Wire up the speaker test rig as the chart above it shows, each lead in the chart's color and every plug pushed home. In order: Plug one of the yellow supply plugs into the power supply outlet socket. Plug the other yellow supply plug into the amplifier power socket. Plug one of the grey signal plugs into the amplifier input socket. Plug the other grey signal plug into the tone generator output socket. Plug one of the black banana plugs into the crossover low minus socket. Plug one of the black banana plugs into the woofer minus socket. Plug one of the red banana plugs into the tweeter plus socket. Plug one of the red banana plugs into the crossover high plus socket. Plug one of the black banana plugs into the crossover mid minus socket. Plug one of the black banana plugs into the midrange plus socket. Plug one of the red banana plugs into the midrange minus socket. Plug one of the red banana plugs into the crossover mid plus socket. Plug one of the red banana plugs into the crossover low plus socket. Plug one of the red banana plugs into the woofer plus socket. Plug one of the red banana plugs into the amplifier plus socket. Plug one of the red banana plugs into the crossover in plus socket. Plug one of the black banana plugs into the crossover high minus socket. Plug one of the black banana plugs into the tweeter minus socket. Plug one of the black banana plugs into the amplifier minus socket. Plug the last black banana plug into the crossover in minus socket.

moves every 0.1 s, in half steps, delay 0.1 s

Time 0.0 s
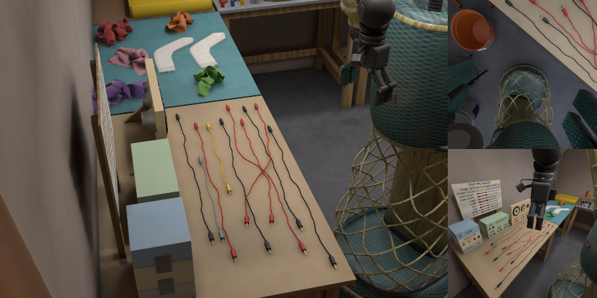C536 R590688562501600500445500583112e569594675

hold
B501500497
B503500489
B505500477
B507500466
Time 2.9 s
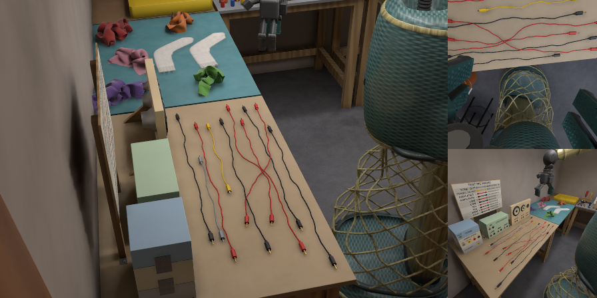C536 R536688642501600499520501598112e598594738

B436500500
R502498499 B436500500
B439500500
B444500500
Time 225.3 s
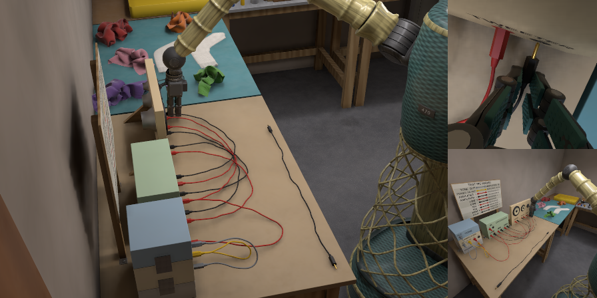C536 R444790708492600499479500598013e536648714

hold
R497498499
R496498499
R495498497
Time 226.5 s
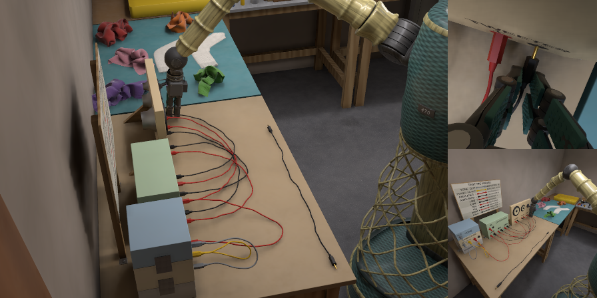C536 R443791708486599497479500598013e537648716

R494488496498500513500
R494490496499500509500
hold
hold
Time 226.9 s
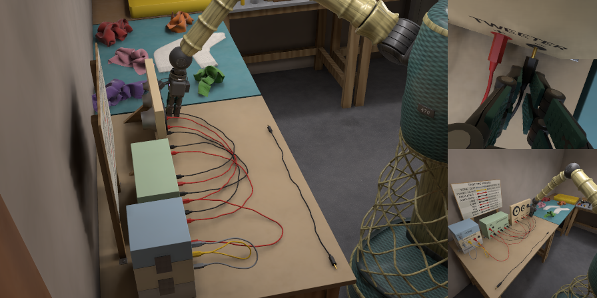C536 R443790708479598496479500598013e538646717

R488486495500500506500
R484486495499500509500
R481486493
R484490495499500509500
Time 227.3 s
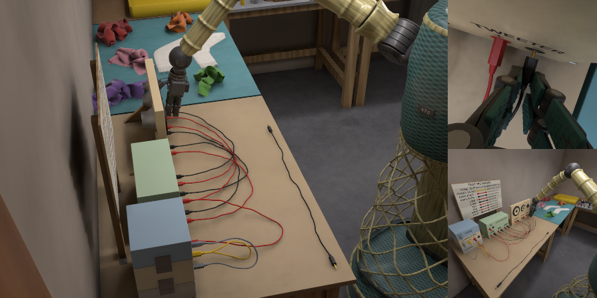C536 R442789708477597496479500598013e538645717

R479492494499500511500
R479494494499500511500
R481494493
hold
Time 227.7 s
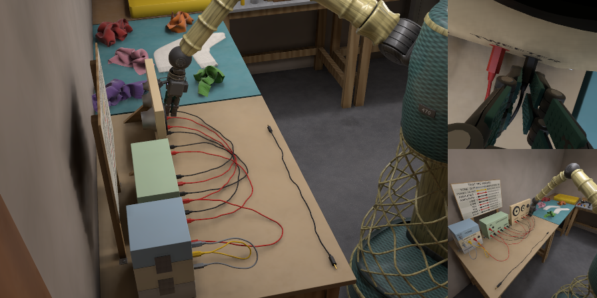C536 R440789708474597495479499598013e538646717

hold
R492496496499500503500
R499498496501500502512
R499498498
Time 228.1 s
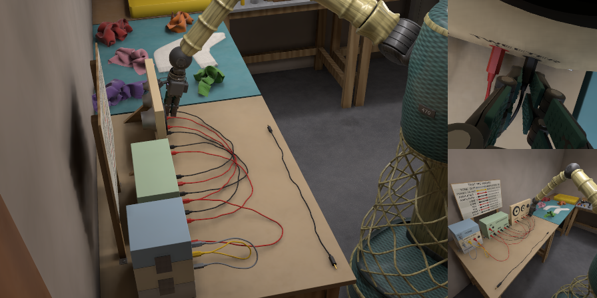C536 R440789708474596495480499598013e538646717

hold
R505498503500500500500
R504496501
R506492498
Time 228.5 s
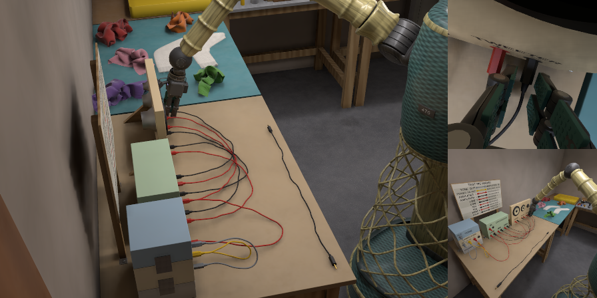C536 R440789708474596496479499598025e538646716

R510484497
R522476489499498498500
R536472474501496496515
R549472455503492489500
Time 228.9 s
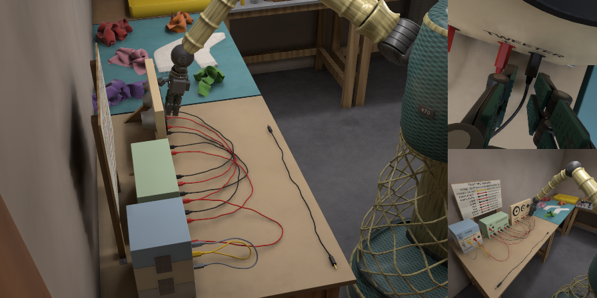C536 R443786706475597495478499598025e540643717

R560472437505490482500
R571476419507486475500
R579476405509482470500
R581480399509478476500
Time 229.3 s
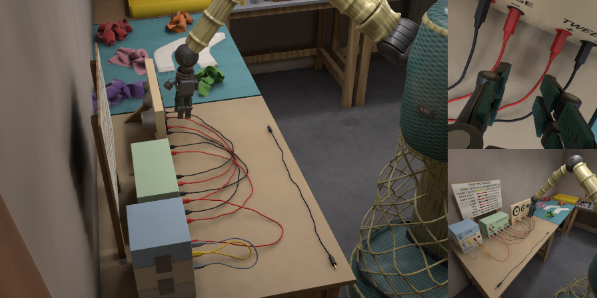C536 R457781692489599497469500595040e543634708

R579484393506476486500
R578488395502476493500
R574492397499474496500e518470457
R572494397499472498500e518472457
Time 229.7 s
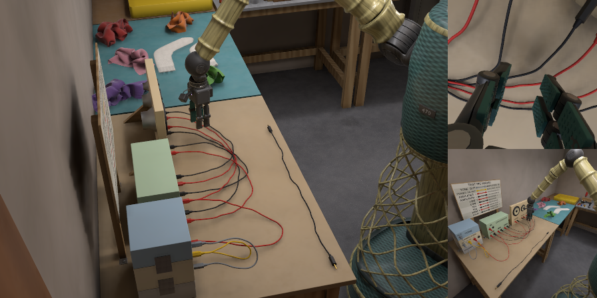C536 R474777669498600500453499588040e546626693

R573492393499472498500
R575490388499470498500
R574492390499470498500
R570494391500470500500
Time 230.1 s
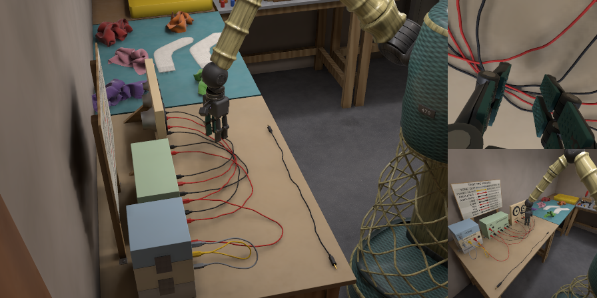C536 R490776646499600500435499576040e550619681

R570494391500468500500
R572494389497468499500
R572494391497468499500
R569494394499468498500
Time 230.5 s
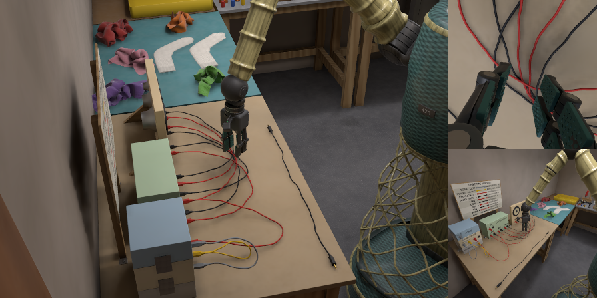C536 R505775623499600500419499558040e555615666

R568496390499468498500e517496442
R570496390499470498500e516500445
R570496391498470501500
R570496390498468501500
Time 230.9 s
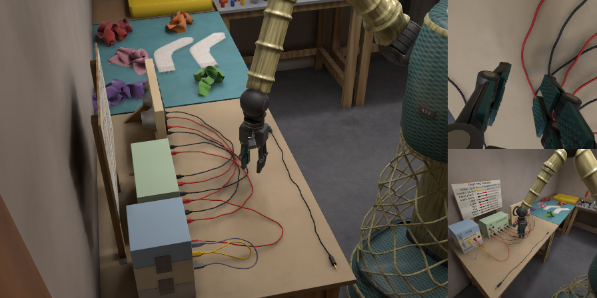C536 R521774599499600500407499538040e559614652

R568498390499470498500
R568500390499472498500
R568500390497472499500
R568498390498472501500
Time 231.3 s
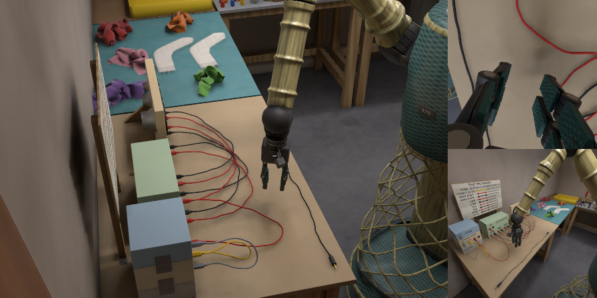C536 R536774576499600500401499516040e565614636

R570500390500472500500
R570504390499474498500e516522438
R568506390497476499500e515526441
R567508393497480499500
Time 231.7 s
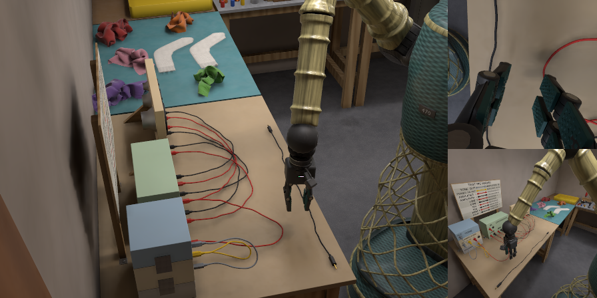C536 R551774551499600500400499495040e570618621

R567510393498482501500
R563518400498482501500
R556526413500486500500
R534530443499492498500
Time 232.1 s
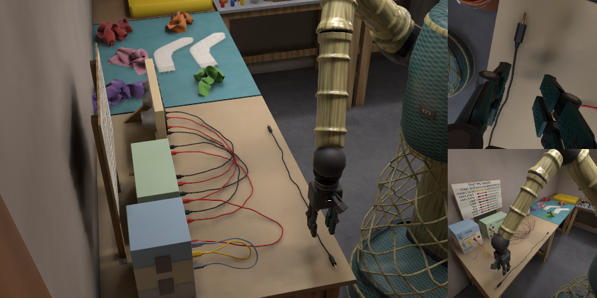C536 R565777529499600500402499481040e576624606

R518528471
R506516492
R501504497
R500498500498500501500
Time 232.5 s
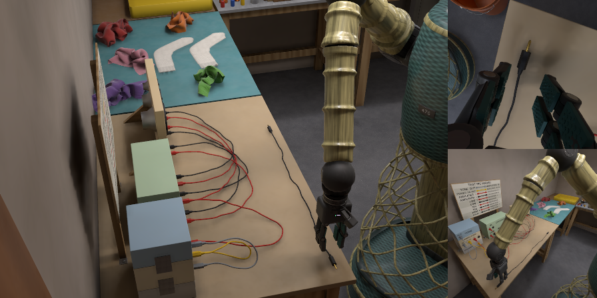C536 R569782523500600500402500479040e578630598

R499500503
hold
hold
hold
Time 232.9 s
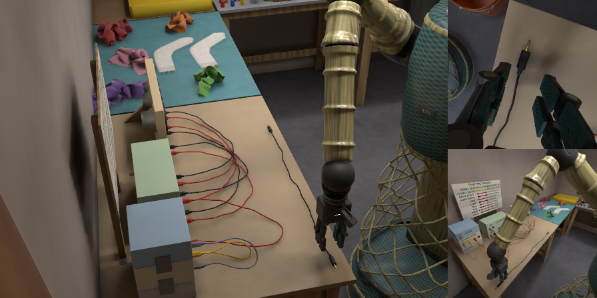C536 R569782523500600499402500479040e578630598

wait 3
R503512503500502500482
R506526504502502499500
R506536504
R505538503
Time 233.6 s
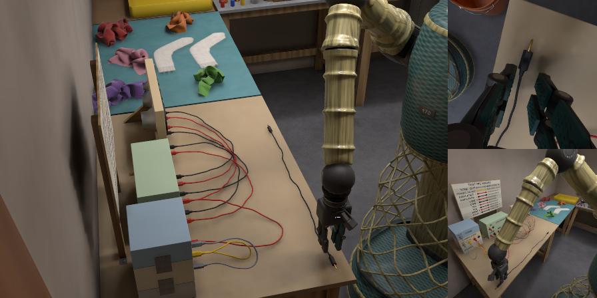C536 R569786524500600500402500480022e578631597

R504538501
R502534499
R501526502
R498518501
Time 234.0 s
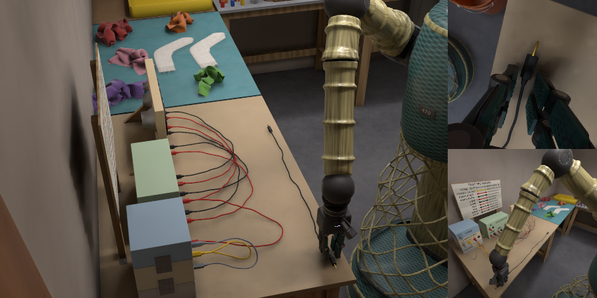C536 R570794524500600500402500480022e578636593

R500508500
hold
R502502499501500502478
hold
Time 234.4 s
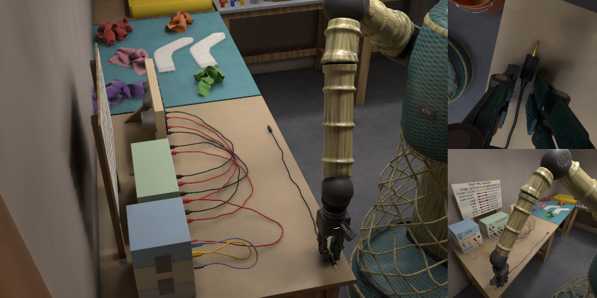C536 R570795525500600500402500480022e577638592

R500502500
hold
hold
hold
R498484501500502500500
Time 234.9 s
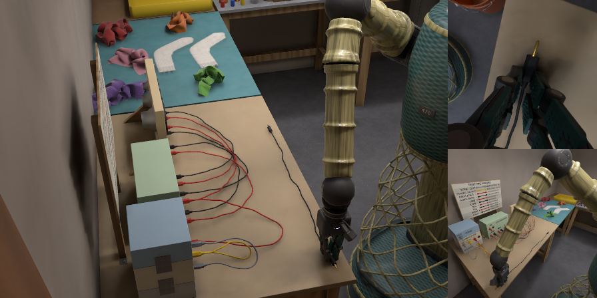C536 R570795525500600500402500480013e578638591

R492462502500504500500
R476438503500516500500
R458424505499530498500e491458545
R432426505497544499500e484464547
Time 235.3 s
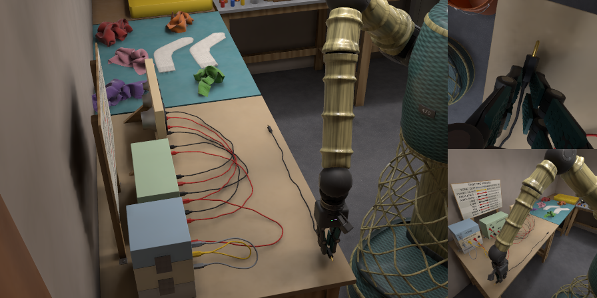C536 R566786525499600500401499489013e579633595

R412440507498554501500
R406458509498558501500
R408474508500558500500
R408484508500558500500
